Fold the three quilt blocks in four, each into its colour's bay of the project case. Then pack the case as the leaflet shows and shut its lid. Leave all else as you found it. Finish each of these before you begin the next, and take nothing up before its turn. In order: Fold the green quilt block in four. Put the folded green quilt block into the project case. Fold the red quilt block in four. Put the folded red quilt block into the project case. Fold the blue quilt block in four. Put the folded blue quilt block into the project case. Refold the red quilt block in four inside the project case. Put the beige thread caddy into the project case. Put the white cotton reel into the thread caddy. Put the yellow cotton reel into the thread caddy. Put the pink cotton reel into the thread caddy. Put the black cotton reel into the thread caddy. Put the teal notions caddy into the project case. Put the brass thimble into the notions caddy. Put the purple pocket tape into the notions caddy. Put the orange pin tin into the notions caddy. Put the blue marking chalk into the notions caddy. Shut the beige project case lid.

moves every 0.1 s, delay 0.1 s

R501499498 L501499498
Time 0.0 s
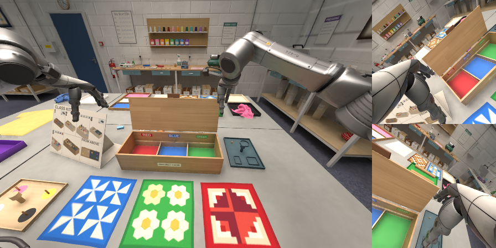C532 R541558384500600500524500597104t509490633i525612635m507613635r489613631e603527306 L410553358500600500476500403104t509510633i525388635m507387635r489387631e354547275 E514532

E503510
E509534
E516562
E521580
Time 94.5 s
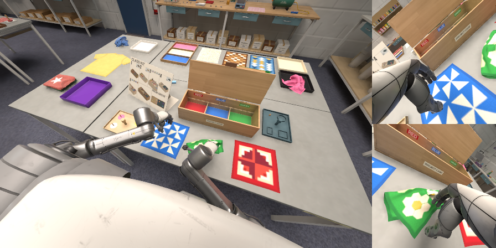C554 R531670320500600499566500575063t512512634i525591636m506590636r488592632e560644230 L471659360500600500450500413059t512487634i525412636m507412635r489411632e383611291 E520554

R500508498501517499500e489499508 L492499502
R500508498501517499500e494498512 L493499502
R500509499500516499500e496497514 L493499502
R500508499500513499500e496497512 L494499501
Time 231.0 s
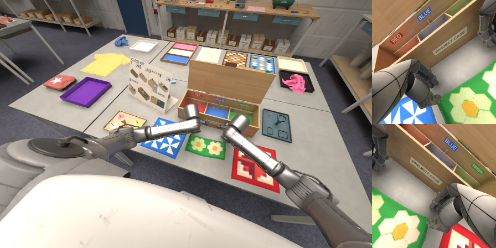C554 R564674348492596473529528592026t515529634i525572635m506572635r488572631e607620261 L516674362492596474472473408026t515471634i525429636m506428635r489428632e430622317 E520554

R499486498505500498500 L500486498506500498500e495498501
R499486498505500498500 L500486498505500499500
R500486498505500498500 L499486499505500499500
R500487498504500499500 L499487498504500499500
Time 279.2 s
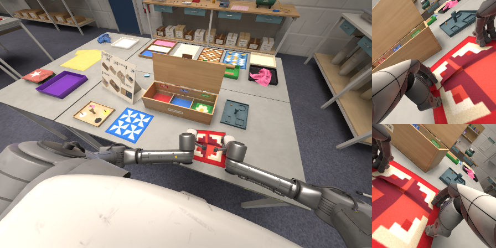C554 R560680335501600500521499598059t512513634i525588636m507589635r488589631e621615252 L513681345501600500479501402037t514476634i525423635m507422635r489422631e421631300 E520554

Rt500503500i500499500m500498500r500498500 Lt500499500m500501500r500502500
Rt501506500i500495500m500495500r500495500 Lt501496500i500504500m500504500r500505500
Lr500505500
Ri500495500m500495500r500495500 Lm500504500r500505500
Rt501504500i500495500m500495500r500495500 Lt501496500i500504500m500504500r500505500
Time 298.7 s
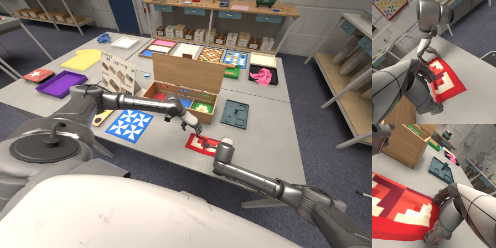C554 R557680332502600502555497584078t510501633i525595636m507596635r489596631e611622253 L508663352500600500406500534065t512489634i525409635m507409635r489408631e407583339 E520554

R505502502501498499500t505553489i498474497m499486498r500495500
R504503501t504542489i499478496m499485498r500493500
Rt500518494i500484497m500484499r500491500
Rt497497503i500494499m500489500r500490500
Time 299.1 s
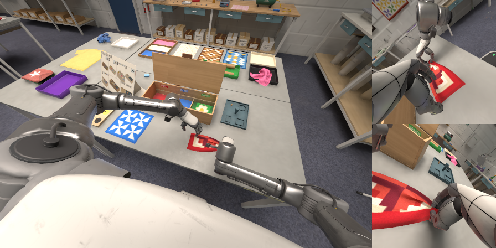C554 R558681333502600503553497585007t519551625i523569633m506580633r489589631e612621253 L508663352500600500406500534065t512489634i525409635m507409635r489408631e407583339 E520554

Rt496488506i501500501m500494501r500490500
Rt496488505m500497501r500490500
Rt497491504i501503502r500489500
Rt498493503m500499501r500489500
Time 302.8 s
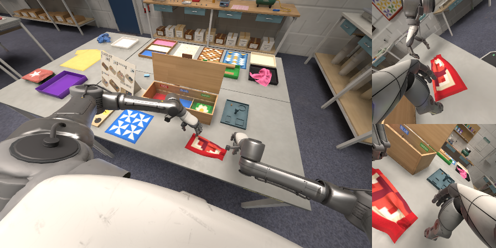C554 R572665330501600500522499598071t511507634i525594635m506594636r489595631e632604248 L508663352500600500406500534065t512489634i525409635m507409635r489408631e406583339 E520554

R506497498
hold
hold
L500499499
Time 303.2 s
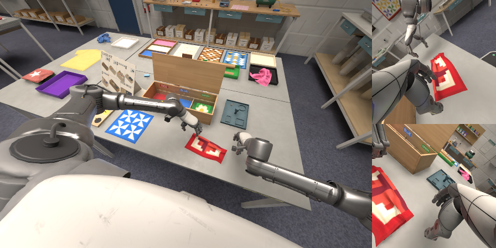C554 R574664329500600500518500598071t511507634i525594635m506594636r489595631e636600246 L508663352500600500406500534065t512489634i525409635m507409635r489408631e407583339 E520554

hold
L506499495
L513500490500502500500
L520501486500503500500
L524502483500504500500
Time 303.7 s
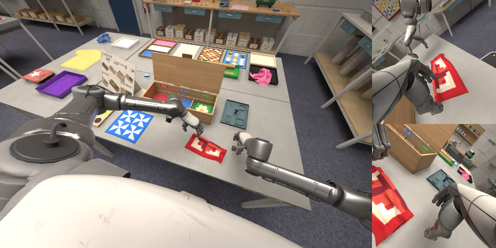C554 R575664329500600500518500598071t511507634i525594635m506594636r489595631e636600246 L511663350500600500406500535065t512490634i525409635m507409635r489408631e409584339 E520554

L525503481501504500500
L524504481501504500500
L521505483500504500500
L519507485500504500500
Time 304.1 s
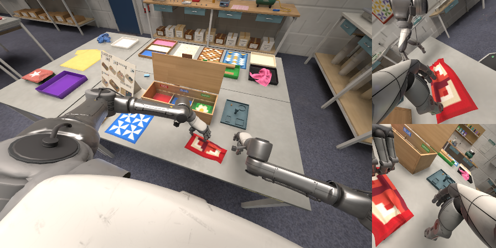C554 R574664329500600500518500598071t511507634i525594635m506594636r489595631e636600246 L521664343500600500409500541065t512490634i525409635m507409635r489408631e417589341 E520554

L517509486500504500500
L515510487500504499500
L513514488500504499500
L510519489500503499500
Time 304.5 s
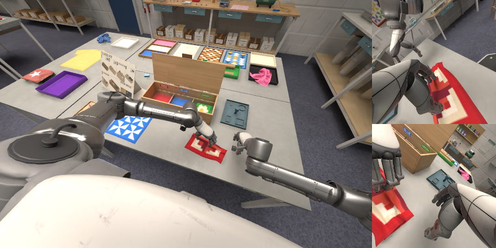C554 R574664329500600500518500598071t511507634i525594635m506594636r489595631e636600246 L529668338500600500411500546065t512489634i525409635m507409635r489408631e425594341 E520554

L508521492500502499500
L505518494500502499500
L503510496
L501503498500500499500
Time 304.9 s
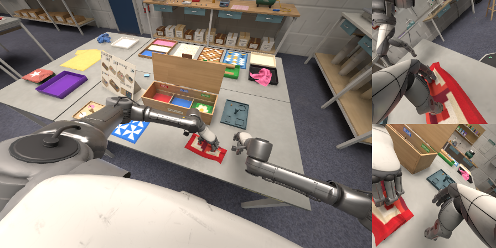C554 R574664329500600500518500598071t511507634i525594635m506594636r489595631e636600246 L533677334501600499413501550065t512489634i525409635m507409635r489408631e430599339 E520554

L500500499
hold
hold
L499503499
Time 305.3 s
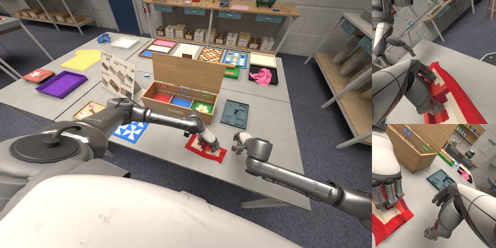C554 R574664329500600500518500598071t511507634i525594635m506594636r489595631e636600246 L533678334502600499413502550065t512489634i525409635m507409635r489408631e430600339 E520554

L499506499
L499507499
L499506499
L500504498
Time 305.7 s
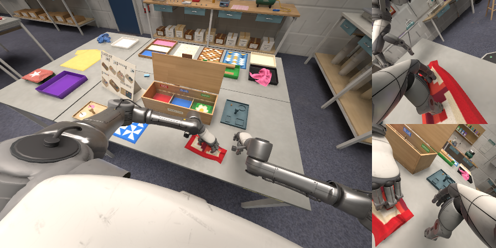C554 R574664329500600500518500598071t511507634i525594635m506594636r489595631e636600246 L533680334502600499413502550065t512490634i525409635m507409635r489408631e430601338 E520554

hold
L499502499
hold
Lt501496500i500502500m500501500r500502500
Lt501493500i500505500m500505500r500505500
Lr500505500
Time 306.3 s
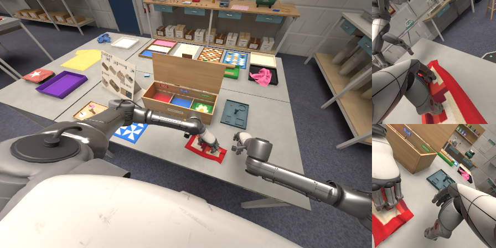C554 R574664330500600500518500598071t511507634i525594635m506594636r489595631e636600246 L534681334501600500413501550065t512490634i525409635m507409635r489408631e431601338 E520554

Li500505500m500505500r500505500
Lt501495500i500505500m500504500r500505500
Lt501495500i500505500m500504500r500505500
Li500505500m500504500r500505500
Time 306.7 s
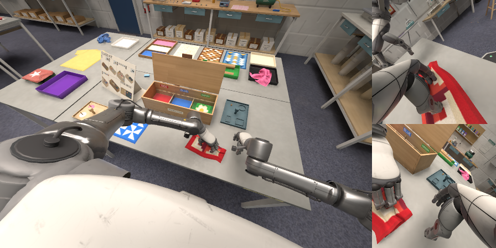C554 R574664330500600500518500598071t511507634i525594635m506594636r489595631e636600246 L534681334501600500413501550056t512487634i525414635m507415635r489415631e431601338 E520554

Lt501495500i500505500m500504500r500505500
Li500505500m500504500r500505500
Lt501495500i500505500m500504500r500505500
Lt501495500i500505500m500504500r500505500
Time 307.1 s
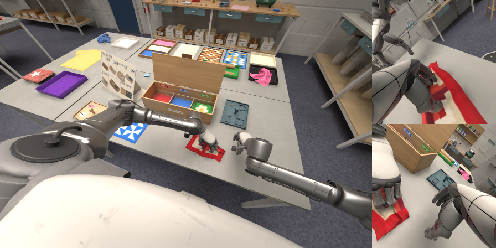C554 R574664330500600500518500598071t511507634i525594635m506594636r489595631e636600246 L534680334502600499413502550049t513485634i525418635m506420635r489421631e431601338 E520554

Lt501495500i500505500m500504500r500505500
Lt501495500i500505500m500504500r500505500
Lt501495500i500505500m500504500r500505500
Lt501495501i500506500m500504501r500505500
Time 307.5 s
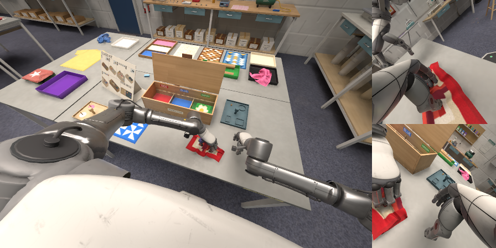C554 R574664330500600500518500598071t511507634i525594635m506594636r489595631e636600246 L534680334502600499413502550041t513482634i525423636m506425635r489428631e431601338 E520554

Lt501495501i500506500m500504501r500505500
Lt501494500i500506500m500505500r500505500
Lt501492500i500506500m500506500r500505500
Li500506500m500506500r500505500
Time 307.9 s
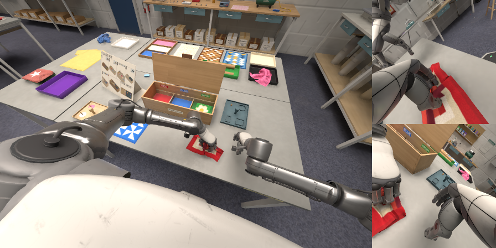C554 R574664330500600500518500598071t511507634i525594635m506594636r489595631e636600246 L534680334501600500413501550032t514479635i525430636m506431636r489434631e431601338 E520554

Lt501492500i500506500m500505500r500505500
Lt501492500i500507500m500506500r500505500
Lt501491500i500507500m500506500r500505500
Lt502491499i499507499m500506499r500506500
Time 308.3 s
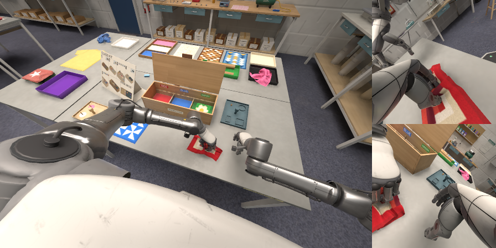C554 R574664330500600500518500598071t511507634i525594635m506594636r489595631e636600246 L534680334501600500413501550020t515473635i525437636m506438636r489440632e431601338 E520554

Lt501496499i499508499m500506499r500506500
Li500507499m500505500r500505500
Li500506499m500505500
Lt501496499i500501499m500499500
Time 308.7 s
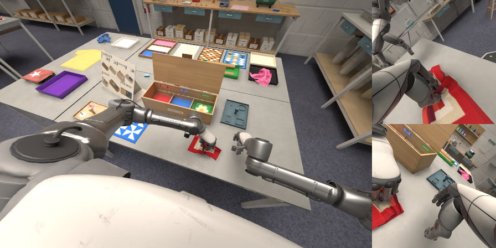C554 R574664330500600500518500598071t511507634i525594635m506594636r489595631e636600246 L534680334502600500413501550008t515469635i525445636m507445635r489447632e431601338 E520554

Lt501486497i498505498m500501499
Lt502478494i497509496m500504498
Lt503474492i498510496m499506498
Lt503475492i498510496
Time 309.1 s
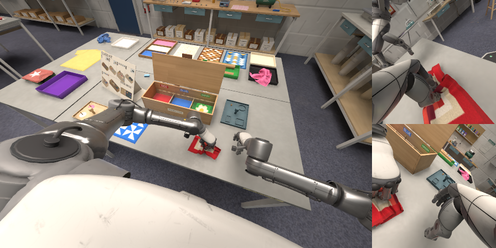C554 R574664330500600500518500598071t511507634i525594635m506594636r489595631e636600246 L534680334502600500413502550001t516466634i524450634m507447634r489448632e431601338 E520554

Lt503475491m499506497
Lt503475491
Lt503474491
Lt503475491
L498502499t503474491m500507497
R500497498 L499496499t503474491
R501495497 L499489499t503474491
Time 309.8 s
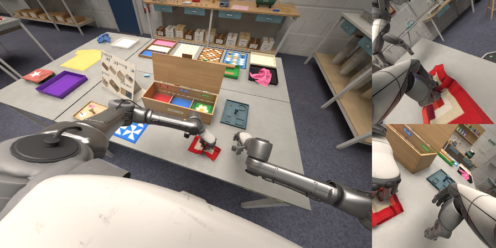C554 R574664330500600500518500598071t511507634i525594635m506594636r489595631e636600246 L534680334502600500413502550000t516465634i526450634m506448635r489448632e431601338 E520554

R501492496e504493501 L499481499500499500500t503474491
R501490495 L498476499500498500500t503474491
R500489495 L499474499500498500500t503474491
R501489495 L499474500500498500500t503474491
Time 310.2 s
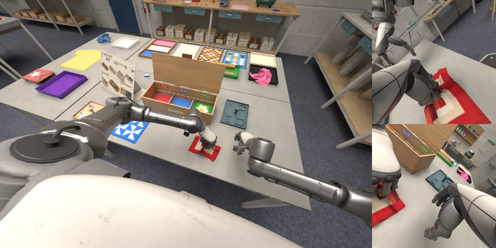C554 R575661328500600500518500598071t511507634i525594635m506594636r489595631e638597245 L533674334502600499413502549000t516464634i526450634m506447636r489448632e428598339 E520554

R501488496500501500500 L500474500500497500500t503474491m500508496
R501487496 L500475500500497501500t503474491
R500487496 L500475500500497501500t503474491
R500486495500501499500 L500475501500497500500t503474490m498509496
